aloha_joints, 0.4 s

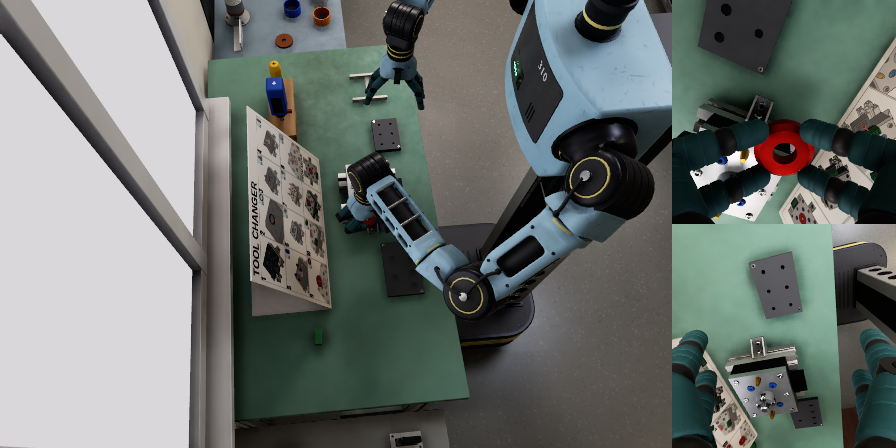R joints 10 75 -43 136 59 -72 -113, 301 -234 1030, 3 13 -99, -98 20 0, 112, tips 19 -66 131, 19 66 131, -19 66 131, -19 -66 131. L joints 36 23 -66 96 -138 91 86, 398 61 964, 0 0 -100, 91 41 0, 18, tips 19 17 108, 19 -17 108, -19 -17 108, -19 18 108. Torso joints 917. Base. Camera 482 579 2106, -1 -41 -91, -100 8 -2
[0.632, 0.404, -1.160, 1.670, -2.410, 1.590, 1.498, 0.16, 0.019, 0.017, 0.108, 0.019, -0.017, 0.108, -0.019, -0.017, 0.108, -0.019, 0.018, 0.108, 0.171, 1.301, -0.747, 2.366, 1.023, -1.264, -1.977, 1.00, 0.019, -0.066, 0.131, 0.019, 0.066, 0.131, -0.019, 0.066, 0.131, -0.019, -0.066, 0.131, 0.917, 0.000, 0.000, 0.000]

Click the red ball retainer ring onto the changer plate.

[0.681, 0.284, -1.243, 1.597, -2.413, 1.581, 1.353, 0.03, 0.019, 0.015, 0.107, 0.019, -0.013, 0.106, -0.019, -0.012, 0.105, -0.019, 0.013, 0.104, 0.171, 1.302, -0.747, 2.366, 1.023, -1.263, -1.978, 1.00, 0.019, -0.067, 0.131, 0.019, 0.066, 0.131, -0.019, 0.066, 0.131, -0.019, -0.066, 0.131, 0.918, 0.000, 0.000, 0.000]
